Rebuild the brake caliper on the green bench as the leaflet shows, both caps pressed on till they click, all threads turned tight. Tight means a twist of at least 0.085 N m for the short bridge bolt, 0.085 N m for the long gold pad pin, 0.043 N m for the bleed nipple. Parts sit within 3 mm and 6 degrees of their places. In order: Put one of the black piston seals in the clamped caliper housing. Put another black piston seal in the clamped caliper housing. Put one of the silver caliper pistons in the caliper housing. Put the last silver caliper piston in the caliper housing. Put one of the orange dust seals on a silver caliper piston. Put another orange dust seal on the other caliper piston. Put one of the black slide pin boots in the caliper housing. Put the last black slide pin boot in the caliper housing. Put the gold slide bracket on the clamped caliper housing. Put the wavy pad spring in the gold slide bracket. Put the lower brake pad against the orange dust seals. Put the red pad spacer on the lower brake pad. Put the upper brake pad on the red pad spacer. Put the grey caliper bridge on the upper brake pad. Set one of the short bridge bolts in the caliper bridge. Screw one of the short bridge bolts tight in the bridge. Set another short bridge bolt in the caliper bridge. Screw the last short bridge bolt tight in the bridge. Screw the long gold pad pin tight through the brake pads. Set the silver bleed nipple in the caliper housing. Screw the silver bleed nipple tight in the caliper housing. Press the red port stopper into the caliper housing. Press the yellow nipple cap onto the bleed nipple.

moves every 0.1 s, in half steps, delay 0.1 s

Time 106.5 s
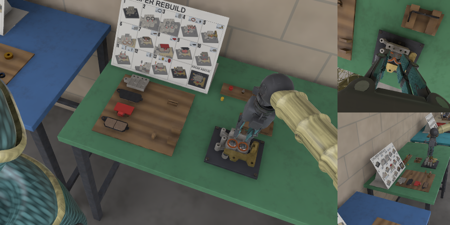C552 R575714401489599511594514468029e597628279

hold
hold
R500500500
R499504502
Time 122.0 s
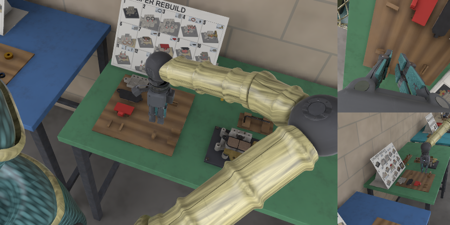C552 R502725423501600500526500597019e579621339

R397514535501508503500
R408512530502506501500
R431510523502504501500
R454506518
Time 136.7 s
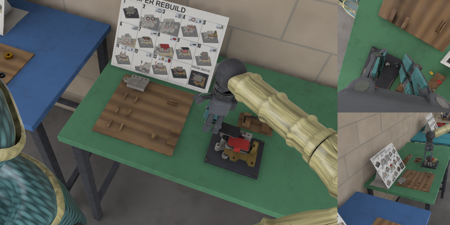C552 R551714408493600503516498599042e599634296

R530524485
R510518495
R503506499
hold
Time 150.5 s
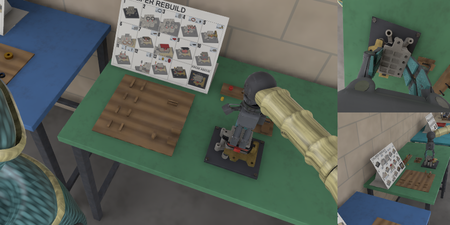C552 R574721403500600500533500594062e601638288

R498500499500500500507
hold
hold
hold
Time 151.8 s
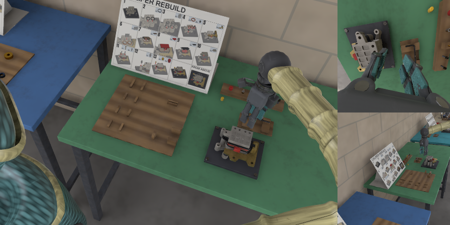C552 R586716420499600499577501564041e597632301

R569520595501592496500
R568520592501592496489
R565522589501588496500
R558522579503580497500
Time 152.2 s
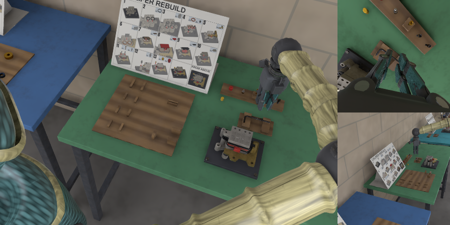C552 R603720443499600499600501493019e590633327

R542522558503554497500
R525520534503526497500
R510512514501510498500
hold
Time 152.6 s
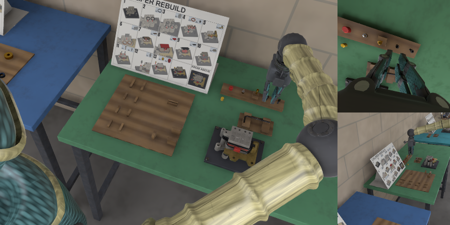C552 R609725451499600499594500466019e587637337

hold
hold
hold
hold
hold
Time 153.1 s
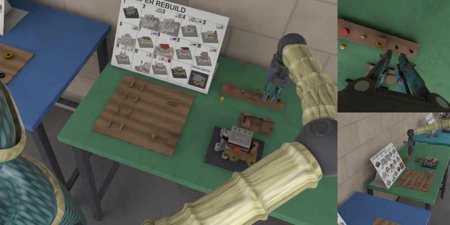C552 R609725451500600500594500466019e587637337

R501500498
hold
hold
hold
R501510515
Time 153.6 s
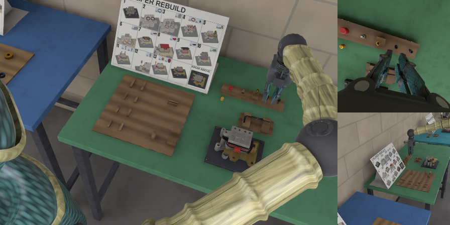C552 R610725451500600500594500467019e587637337

R504522527
R504526520500498500500
R502520507
R501512498
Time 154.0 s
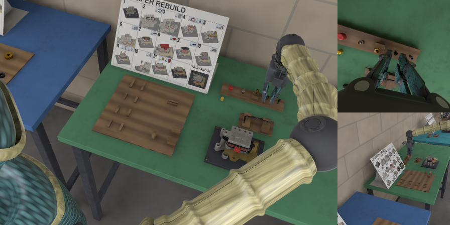C552 R610729455500600499594500467019e586640342

R498512499
R497510501
hold
hold
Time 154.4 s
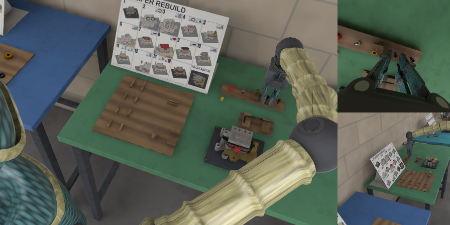C552 R610732455500600500595500467019e587641342

R498498499500500500480
hold
R500500500
hold
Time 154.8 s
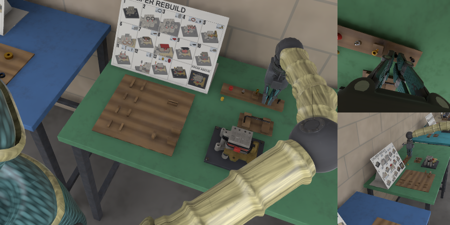C552 R610732455500600500595500467008e587641342

hold
hold
R498482499
R495462496500498500500
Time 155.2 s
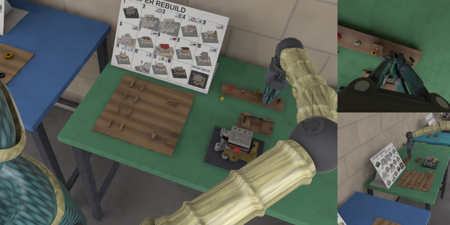C552 R610731455500600500595500467008e587641341

R480450478500480500500
R463448454500460500500
R445458431500436500500
R433466416499418502500
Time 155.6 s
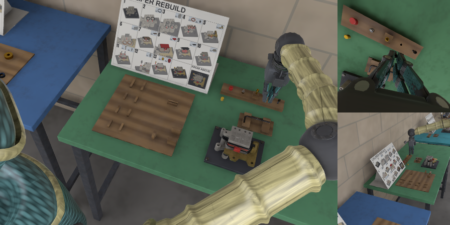C552 R603720446501600501600499496008e590634329

R429472411497410501500
R429472411497410501500
R429472411497410501500
R429474411497410503500
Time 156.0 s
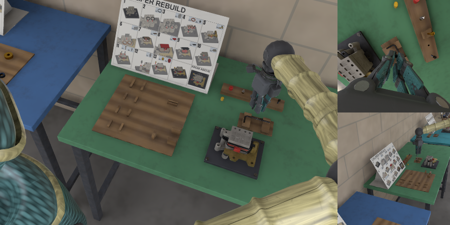C552 R588714427501600501581498558008e595631309

R433474416497414503500
R440478427497424501500
R453486444497446501500
R468494462497468501500
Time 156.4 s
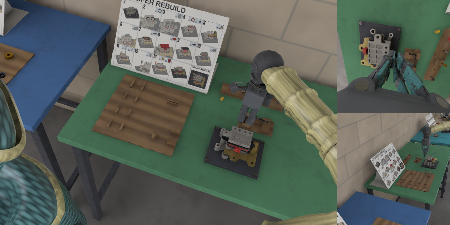C552 R576710411501600501539499592008e598633294

R485498482497486501500
hold
hold
hold
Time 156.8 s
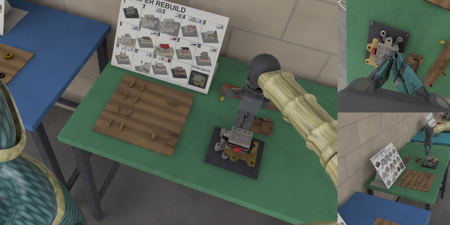C552 R574710409500600500533500594008e599633292

hold
R498502499
R498508499
R500510500
R500508500
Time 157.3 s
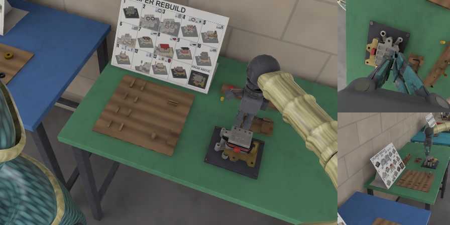C552 R574711408500600500534500594008e599633293

R498504499
R498504499
R498504499
R499506502
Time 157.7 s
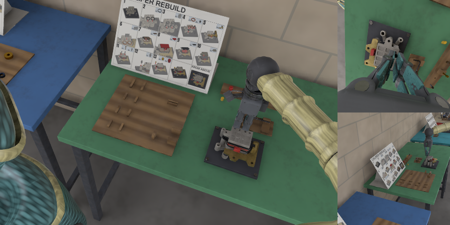C552 R574712408500600500534500594008e599634293

R499508502
R500510500
R498510499
R498508499
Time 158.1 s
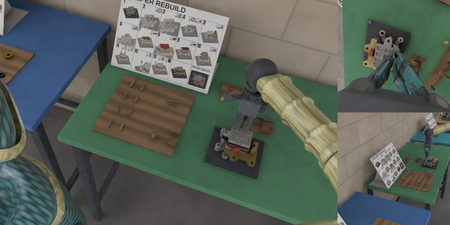C552 R574714408500600500534500594008e599634293

R500508500
R500510500
R500510500
R498508499
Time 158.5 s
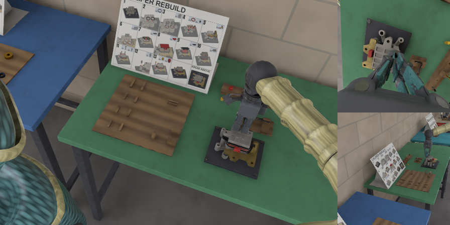C552 R574717408500600500534500594008e599635293

R497508501
hold
R498498499
hold
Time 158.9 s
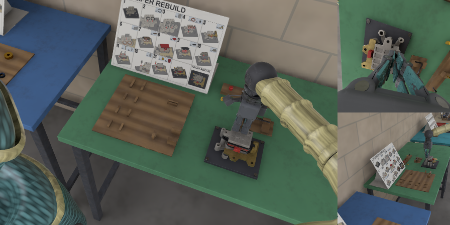C552 R574717408500600500534500594008e599635293

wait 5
R498500499
R498502499
hold
hold
R498504499
R498506499
hold
hold
